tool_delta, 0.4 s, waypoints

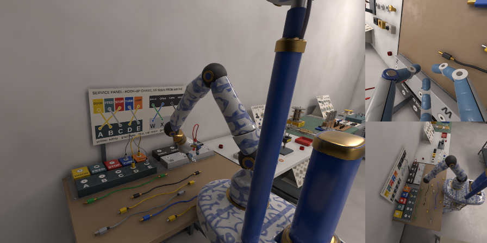R 93 501 972, 51 75 42, -73 63 -25, 27, tips 0 -21 147, 19 11 147, -19 11 147. Base. Camera 611, 2 30 95, 100 -6 0

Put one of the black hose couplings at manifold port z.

R544565504525502474500i500500500m500500500
